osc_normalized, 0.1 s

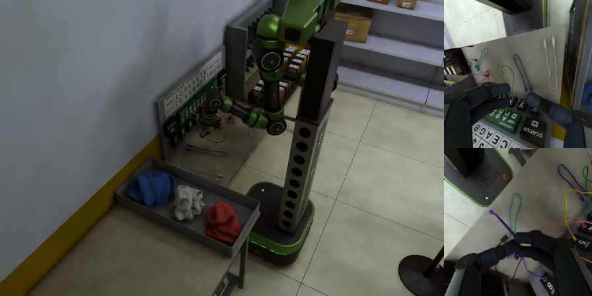R 245 -180 179, 24 28 -93, 61 70 37, 0, tips 0 -5 130, 12 3 131, -12 4 131. L 299 323 314, 10 -46 -88, 24 87 -43, 22, tips 0 20 129, 12 -19 130, -12 -19 130. Base. Camera -438 1565 1490, 36 -65 -67, -87 -48 1

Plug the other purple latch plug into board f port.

[0.030, 0.059, 0.000, 0.072, 0.012, -0.174, 1.00, 0.000, 0.000, 0.000, 0.000, 0.000, 0.000, 0.000, 0.000, 0.000, 0.000, 0.000, 0.000, 0.000, 0.000, 0.000, 0.65, 0.000, 0.000, 0.000, 0.000, 0.000, 0.000, 0.000, 0.000, 0.000, 0.000, 0.000, 0.000]
